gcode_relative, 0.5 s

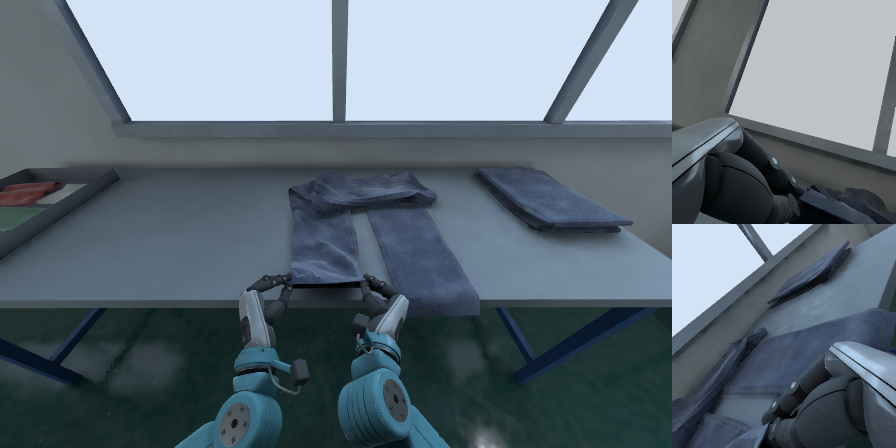R 480 -65 72, 89 40 -23, 37 -91 -16, 0, tips 13 40 125, 22 48 125, 2 49 125. L 476 102 80, 87 -42 -27, -49 -73 -47, 0, tips 14 -40 125, 22 -49 125, 5 -47 125. Base. Head 0 40. Camera 199 0 466, 77 0 -64, 0 -100 0

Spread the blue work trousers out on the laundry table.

T1 G91 G1 X9.5 Y0.4 Z17.8 A15.4 B7.9 C-3.0 S0.4
T2 G91 G1 X9.6 Y-2.7 Z21.7 A16.5 B-3.9 C-5.6 S0.6
